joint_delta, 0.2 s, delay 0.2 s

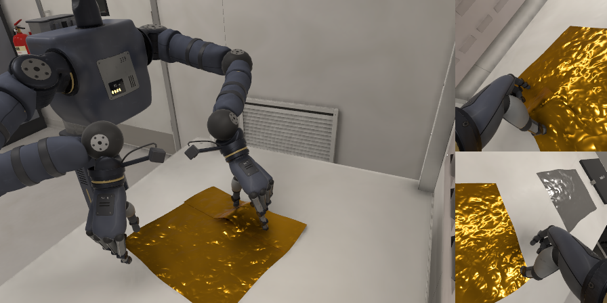R joints 42 68 -45 122 -124 104 -72, 434 -344 900, -10 28 -96, 41 -86 -30, 36, tips 15 12 125, 15 82 126, 6 44 74, -10 41 66, -21 39 59. L joints 81 2 -97 73 50 -58 61, 598 -126 865, 1 -1 -100, -92 40 -1, 64, tips 15 9 123, 15 -98 126, 6 -44 74, -10 -40 66, -21 -39 60. Torso joints 669. Camera 884 -657 1381, -46 74 -49, 87 49 -8

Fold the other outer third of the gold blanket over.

R482478519455553516621501t500500500i500500500m500500500r500500500l500500500 L497498498493503502496499t500499501i501502501m499500500r500500500l500500500
